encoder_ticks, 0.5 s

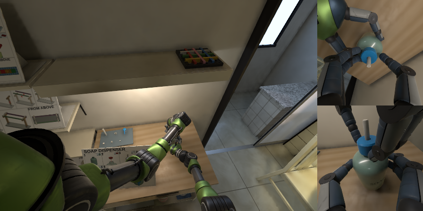R joints -24 21 38 102 -45 -19, 641 127 90, 84 46 -31, 48 -88 0, 69, tips 0 -43 145, 12 43 146, -12 44 146. L joints -16 29 62 -39 -87 -96, 646 132 139, -1 -1 -100, 38 92 -1, 43, tips 0 30 145, 12 -29 146, -12 -30 147. Torso joints 761. Base. Camera 111 30 970, 66 26 -71, 36 -93 0
1771,2290,2478,3208,1533,1832,69,0,-43,145,12,43,146,-12,44,146,1868,2379,2757,1604,1060,957,43,0,30,145,12,-29,146,-12,-30,147,761,0,0,2048

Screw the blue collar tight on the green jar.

1772,2290,2477,3209,1531,1833,55,0,-14,139,12,19,143,-12,20,143,1870,2458,2626,1618,905,1230,26,0,23,145,12,-23,146,-12,-23,146,761,0,0,2048
